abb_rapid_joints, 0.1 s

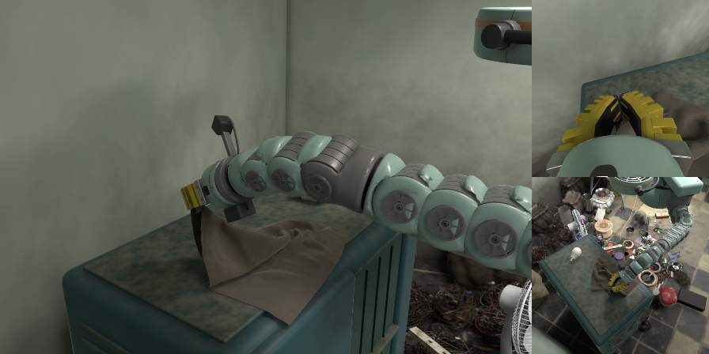R joints -3 32 30 2 -23 -14 -159, 630 -497 140, 25 -84 -47, -96 -29 1, 2. Torso joints 571. Camera 867 180 427, -44 -83 -34, -88 47 0
MoveAbsJ [-2.6,31.6,30.5,2.0,-23.5,-13.6,-158.9], vmax, fine, tool0;
g_MoveTo 1.7;
Set_torso [570.9];

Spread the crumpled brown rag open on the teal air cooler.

MoveAbsJ [-5.3,30.1,30.5,4.5,-24.2,-18.1,-153.5], vmax, fine, tool0;
g_MoveTo 4.9;
